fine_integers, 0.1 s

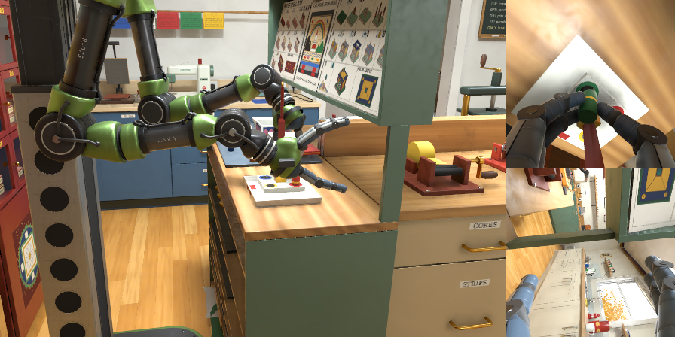R 506 -296 1026, 98 -17 5, -5 1 100, 126, tips 0 -75 146, 12 74 147, -12 74 147. L 471 -22 937, 1 -16 -99, 62 -77 13, 13, tips 0 15 145, 12 -15 147, -12 -15 146. Base. Camera 158 -1148 1277, 18 94 -30, 98 -18 1
50629,-29577,102609,12470,10479,11003,12610,0,-7498,14553,1152,7375,14669,-1151,7376,14669,47068,-2229,93674,28145,9895,-596,1259,0,1465,14483,1151,-1478,14662,-1152,-1530,14578,0,0,0

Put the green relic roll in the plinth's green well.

50606,-29584,102619,12456,10482,10997,12610,0,-7483,14560,1151,7360,14675,-1152,7360,14675,47188,-2115,93003,28229,9926,-532,3,0,516,14149,1151,-570,14360,-1151,-822,14301,-9,13,1
